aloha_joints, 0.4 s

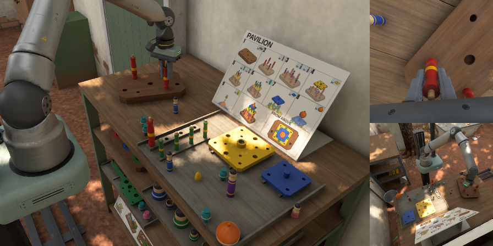R joints -53 50 -46 90 41 58 148, 567 225 955, 0 0 -100, -44 90 0, 21. Torso joints 572. Base. Camera -2 -743 1533, 46 67 -59, 83 -56 0
[-0.926, 0.873, -0.804, 1.578, 0.716, 1.004, 2.590, 0.19, 0.572, 0.000, 0.000, 0.000]

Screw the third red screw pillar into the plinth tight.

[-0.947, 0.892, -0.842, 1.578, 0.753, 1.019, 2.780, 0.00, 0.572, 0.000, 0.000, 0.000]
